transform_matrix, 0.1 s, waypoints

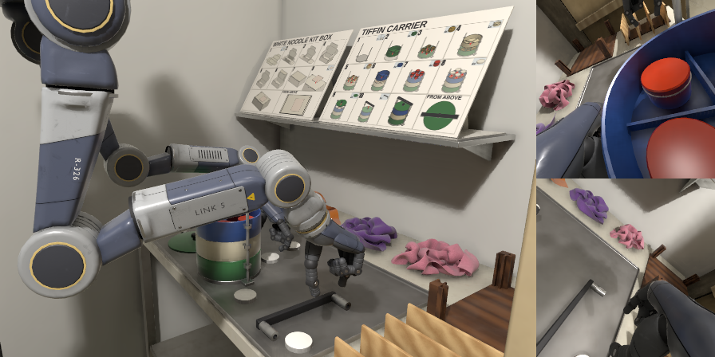R 426 -280 902, 0 0 -100, 100 0 0, 29, tips 15 17 124, 15 77 126, 6 44 74, -10 40 66, -21 39 59. L 512 31 835, -13 -5 -99, -35 94 0, 38, tips 15 -9 118, 15 -81 110, 7 -44 74, -10 -40 66, -21 -39 59. Base. Camera -9 -741 1240, 54 81 -23, 83 -55 0
right matrix: 0.003 1.000 0.001 0.426 1.000 -0.003 0.000 -0.280 0.000 0.001 -1.000 0.902; gripper: 0.029; thumb: 0.015 0.017 0.124; index: 0.015 0.077 0.126; middle: 0.006 0.044 0.074; ring: -0.010 0.040 0.066; little: -0.021 0.039 0.059
left matrix: -0.928 -0.348 -0.135 0.512 -0.345 0.937 -0.046 0.031 0.142 0.004 -0.990 0.835; gripper: 0.038; thumb: 0.015 -0.009 0.118; index: 0.015 -0.081 0.110; middle: 0.007 -0.044 0.074; ring: -0.010 -0.040 0.066; little: -0.021 -0.039 0.059
base: 0.000 0.000 0.000

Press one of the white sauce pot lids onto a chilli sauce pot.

right matrix: -0.008 1.000 -0.005 0.426 1.000 0.008 0.001 -0.280 0.001 -0.005 -1.000 0.902; thumb: 0.015 0.016 0.124; index: 0.015 0.076 0.126
left matrix: -0.928 -0.348 -0.134 0.513 -0.345 0.937 -0.046 0.031 0.142 0.003 -0.990 0.832; gripper: 0.034; thumb: 0.015 -0.013 0.111; middle: 0.007 -0.044 0.073; little: -0.022 -0.040 0.058
base: 0.001 0.000 0.000
